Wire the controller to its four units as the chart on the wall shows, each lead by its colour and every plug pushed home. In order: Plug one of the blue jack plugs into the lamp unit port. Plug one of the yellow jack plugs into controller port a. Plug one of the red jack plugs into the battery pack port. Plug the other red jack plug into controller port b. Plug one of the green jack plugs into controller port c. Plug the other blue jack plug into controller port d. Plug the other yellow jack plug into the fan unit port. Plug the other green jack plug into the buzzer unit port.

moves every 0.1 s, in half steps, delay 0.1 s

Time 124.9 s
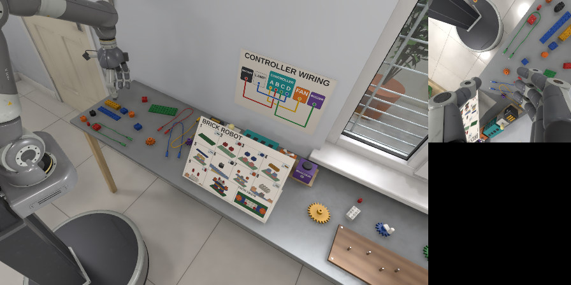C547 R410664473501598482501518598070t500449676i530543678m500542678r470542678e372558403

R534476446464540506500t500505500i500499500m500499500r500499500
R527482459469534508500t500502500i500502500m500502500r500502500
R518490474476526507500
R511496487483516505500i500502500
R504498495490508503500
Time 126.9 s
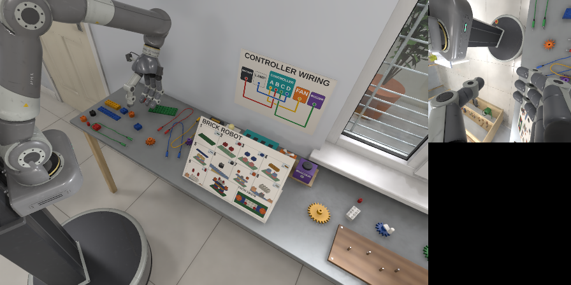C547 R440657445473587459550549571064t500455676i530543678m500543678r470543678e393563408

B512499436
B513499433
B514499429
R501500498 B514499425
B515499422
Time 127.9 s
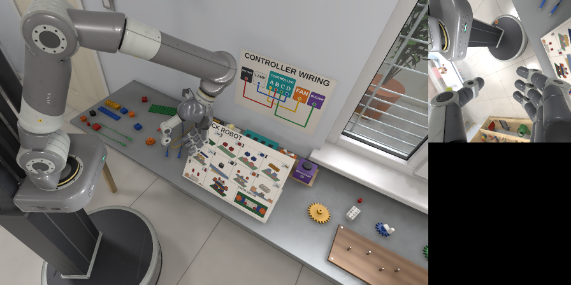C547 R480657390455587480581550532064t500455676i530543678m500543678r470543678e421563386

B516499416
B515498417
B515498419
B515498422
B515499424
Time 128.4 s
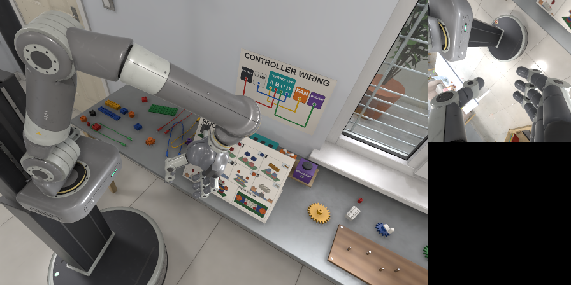C547 R487657352451587495587549505064t500455676i530543678m500543678r470543678e429563367

B514499427
B513499429
B513499433
B512499438
B511499442
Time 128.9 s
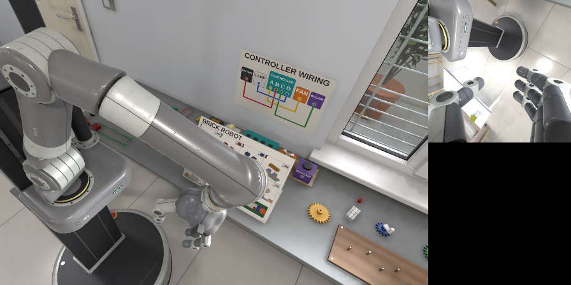C547 R484657320451587509585549482064t500455676i530543678m500543678r470543678e432563349

B510499447
B509499452
B508499458
R501500503 B507499464
B506499470
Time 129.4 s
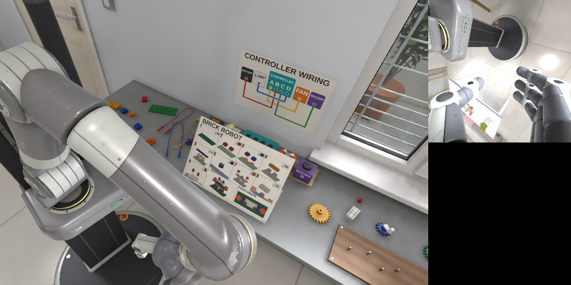C547 R476657299454587518580549466064t500455676i530543678m500543678r470543678e430563337

B504499476
B503499482
B502499488
hold
B501499502
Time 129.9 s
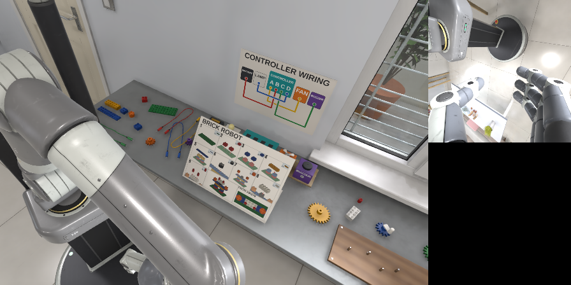C547 R472658291455587521578549461064t500455676i530543678m500543678r470543678e429563332

B504499509
B506499518
B509500526
R501500503 B512500533
B514500540
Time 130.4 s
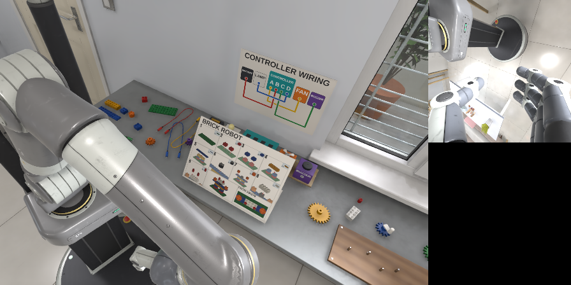C547 R478657294454587518580549465064t500455676i530543678m500543678r470543678e432563331

R502500501 B516500547
B519500554
B521501560
B523501567
B525501572
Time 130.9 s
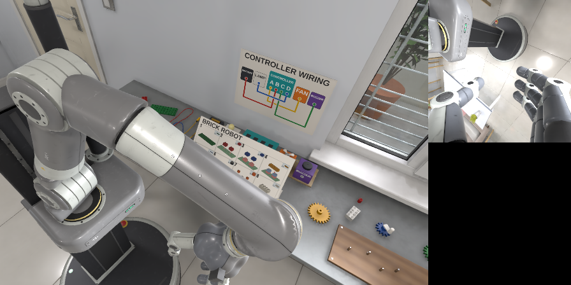C547 R497657305452587510585549480064t500455676i530543678m500543678r470543678e444563333

B526502577
R502500501 B527502582
B529502583
R499500502 B530503586
B531503588
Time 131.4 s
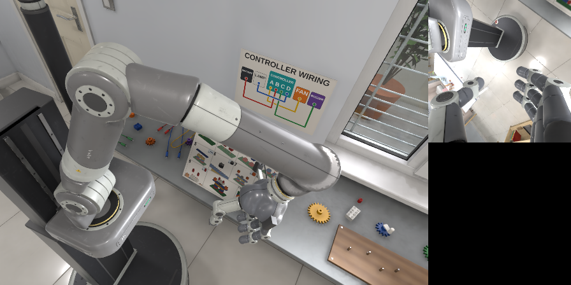C547 R521657327451587496587549504064t500455676i530543678m500543678r470543678e462563339

B531503587
B531503587
B531503587
B531503586
B530503584
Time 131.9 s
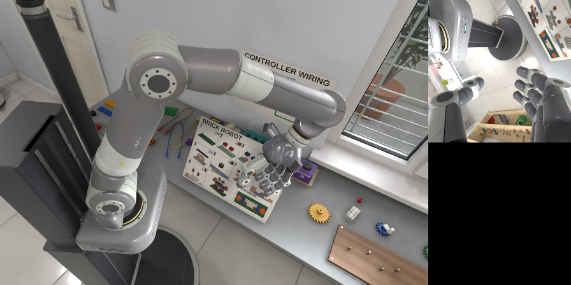C547 R539657360454587480581550532064t500455676i530543678m500543678r470543678e479563353

B530503581
B529503577
B527503573
B525503568
B524503563
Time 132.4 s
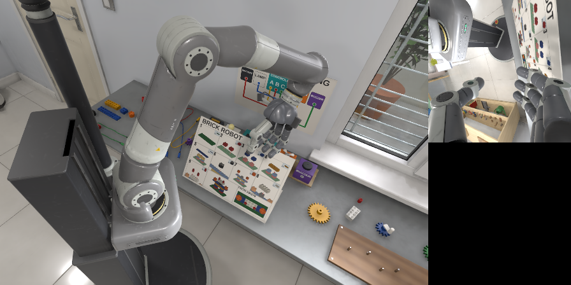C547 R546658394462587468568550554064t500455676i530543678m500543678r470543678e491563370

R501500498 B522502556
B520502550
B518502547
B516502541
B513502534
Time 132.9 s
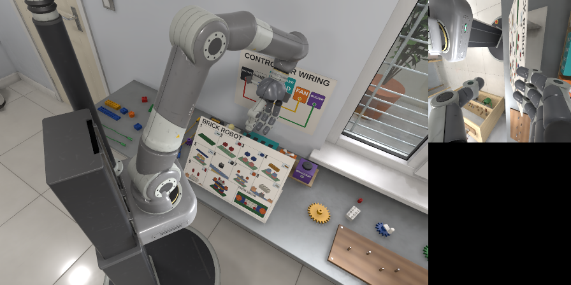C547 R545658420470587460554550568064t500455676i530543678m500543678r470543678e497563386

B510502527
R501498498 B507502520
B505501514
R501500496
hold
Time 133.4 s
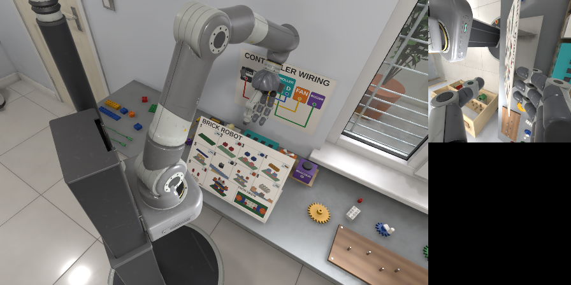C547 R544657428473587458550550571064t500455676i530543678m500543678r470543678e498563390

hold
hold
hold
hold
R499506502 B500500500
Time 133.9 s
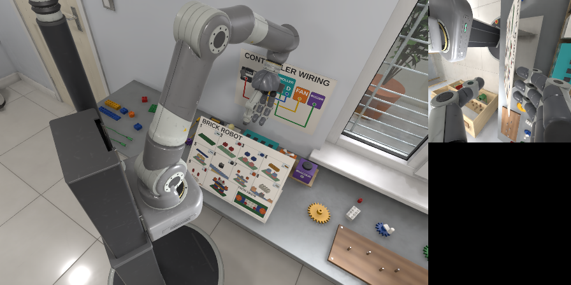C547 R544657428473587458550549571064t500455676i530543678m500543678r470543678e498563390

R501514504
R502524507
R503534510500498500500
R503544510
R500550511500498500500
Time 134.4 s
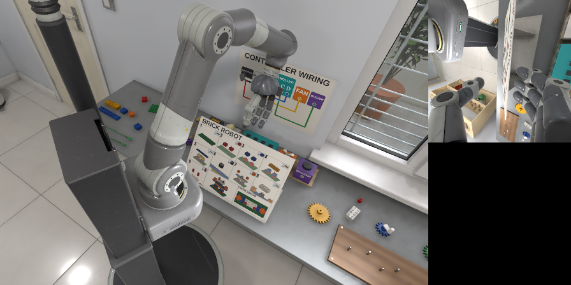C547 R544664429473587458549550572065t500455676i530543678m500543678r470543678e500564393

R500544506
R499532504
R498520499
R498512499
R500506500
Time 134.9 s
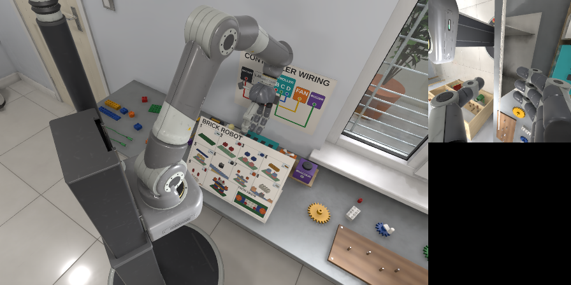C547 R544673431474587458548550572065t500455676i530543678m500543678r470543678e503567396

hold
hold
hold
R499506497t500502500i500499500m500499500r500499500
R496516494t500507499i500496500m500496500r500496500
R493528489t500505500i500495500m500495500r500495500
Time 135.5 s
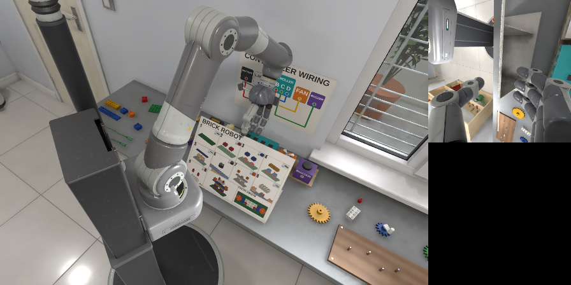C547 R544675430474587458549550572064t500456676i530543678m500543678r470543678e504567397

R492536487500498500500t500508500i500492500m500492500r500492500
R491542484t500502500i500499500m500499500r500499500
R488540485t500509498i500495499m500495499r500495499
R490530486t500504500i500495500m500495500r500495500
R495520490i500496500m500496500r500496500
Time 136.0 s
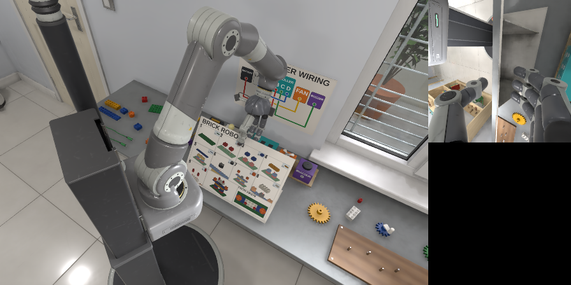C547 R541685427474587457548550572048t500465675i530536677m500536677r470536677e505568397

R498510495t500503502i500496501m500496501r500496501
Rt500503501i500496501m500496501r500496501
Rt500503500i500496500m500496500r500496500
Rt500507498i500496499m500496499r500496499
Rt500503500i500496500m500496500r500496500
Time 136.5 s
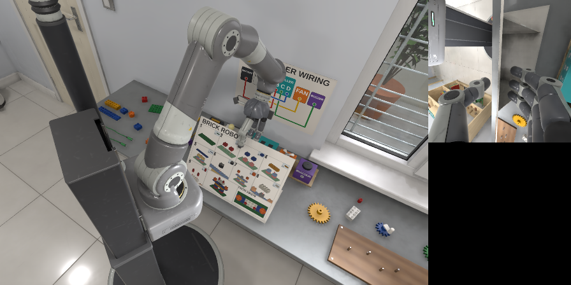C547 R541687426474587458548550572038t500469676i530530678m500530678r470530678e505568398

Rt500504500i500495500m500495500r500495500
Rt500503501
Rt500504500i500495500m500495500r500495500
Rt500504500i500495500m500495500r500495500
Rt500505500i500495500m500495500r500495500
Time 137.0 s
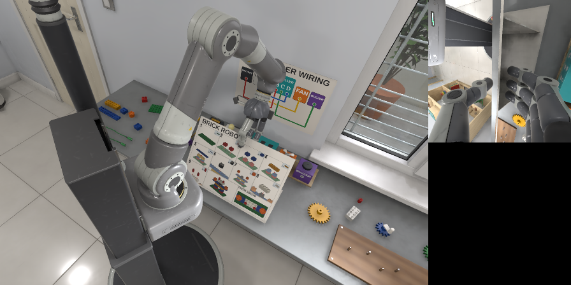C547 R541687426474587458548550572026t500474676i530523678m500523678r470523678e505568397

Ri500495500m500495500r500495500
Rt500504500i500495500m500495500r500495500
Rt500504500i500495500m500495500r500495500
Rt500504500i500495500m500495500r500495500
Rt500504500i500495500m500495500r500495500
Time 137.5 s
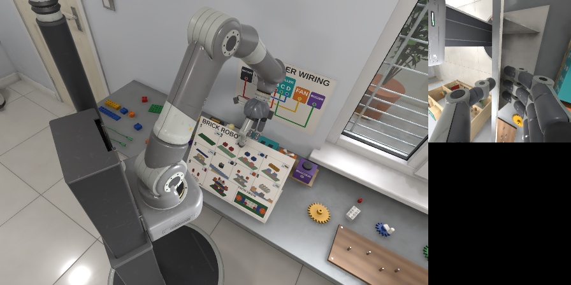C547 R541687426474587458548550572013t500480676i530516678m500516678r470516678e505568397

Rt500504500i500495500m500495500r500495500
Rt500504500i500495500m500495500r500495500
Rt500504500i500495500m500495500r500495500
Rt500504500i500495500m500495500r500495500
Rt500506498i500497499m500497499r500497499
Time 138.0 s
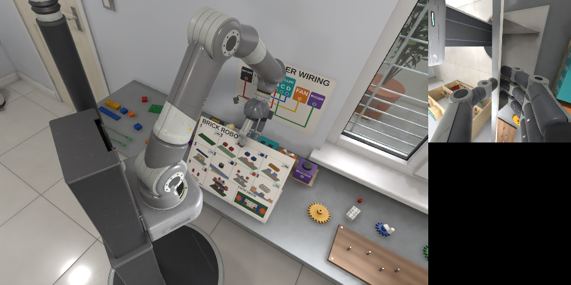C547 R541687426474587458548550572001t500485676i530509678m500509678r470509678e505568397

Rt500516492i500493496m500493496r500492496
Rt500525486i500488493m500488493r500488493
Rt500525486i500487493m500487493r500487493
Rt500525487i500486494m500486494r500486494
hold
R500496500
R498492499
R498486499
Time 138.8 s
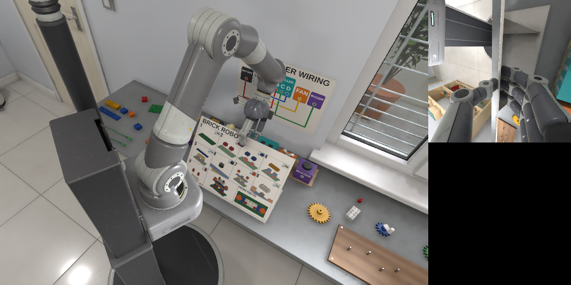C547 R541687426474587458548550572000t500487675i530508677m500508677r470508678e505568397

R497482497
R490484492
R480486484
R474492478
R472496477497500501500
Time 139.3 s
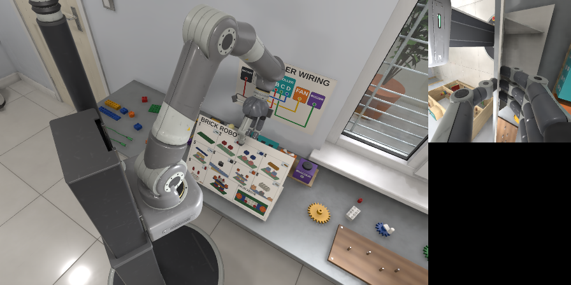C547 R538683424474587458548549573000t500487675i530508677m500508677r470508677e502565394

R477504481
R483508488
R491510495
R498512499
R500510500
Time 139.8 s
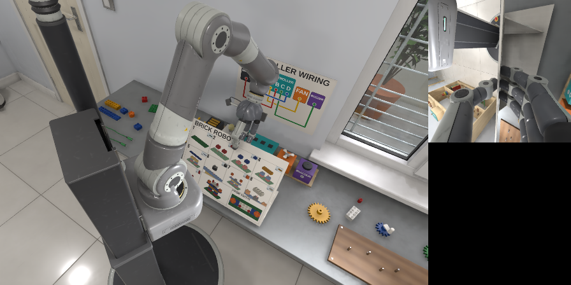C547 R533685419474587457548550572000t500487675i530508677m500508677r470508678e499564392

R500504500
hold
R500500500
hold
hold
R500500500t500519490i500493497m500487494r500492496
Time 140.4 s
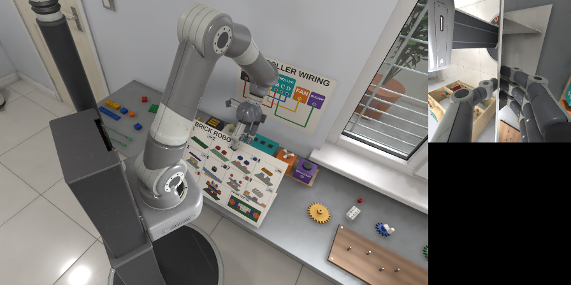C547 R533686420474586457548550572000t500487675i530507677m500508677r470508678e500564393

Rt500511497i500504502m500500501r500504502
Rt500480509i500535509m500526508r500538509
Rt500444509i500594495m500557507r500594495
Rt500425501i500600483m500567501r500599483
Rt500440496m500550496r500571477
Rt500464492i500532483m500535492r500531483
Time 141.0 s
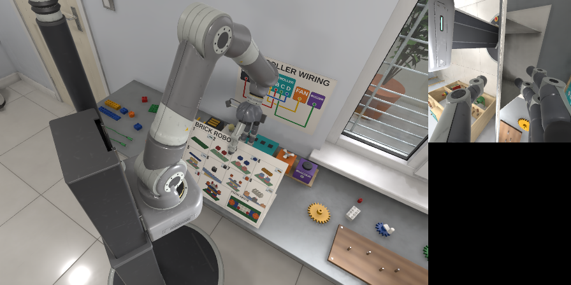C547 R533686420474586457548550572086t500446685i530585681m500556686r470586681e500564393

Rt500482494i500516489r500515489
Rt500490496i500511491r500511491
Rt500498497m500499498
R501494503t500502498
R504486508t500507499m500492500
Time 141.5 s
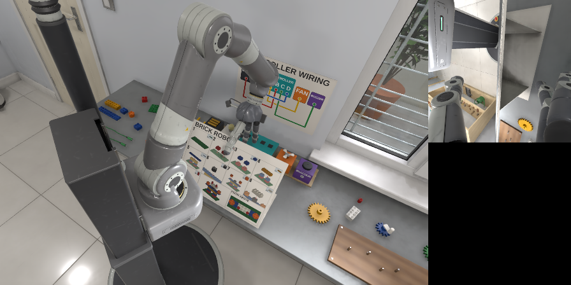C547 R533686420474586457548550572152t500410677i530621660m500589678r470623658e500564393

R507472515503500499500t500511499m500488500
R511460523503502499500t500503501i500503497m500494502r500499500
R508454532505506498500t500512503i500500499m500480504r500496503
R499458544509512493500t500502500i500504496m500496500r500501499
R479472558515522488500t500508499m500494498
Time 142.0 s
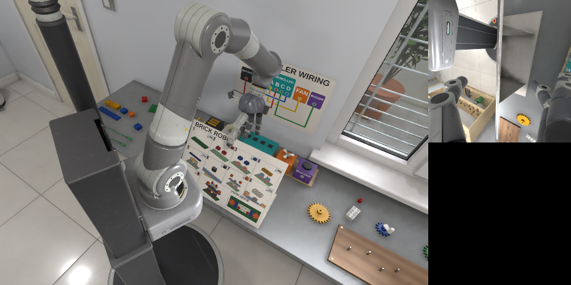C547 R535678425474588460550548572133t500419677i530620661m500575680r470623658e498563392

R458488570521528484500t500506498m500498497
R442510581522530480500t500508499m500493499
R428526585523534478500t500508499m500490499
R420538584521534476500t500509500m500489500
R413544578521534476500t500508500m500489500
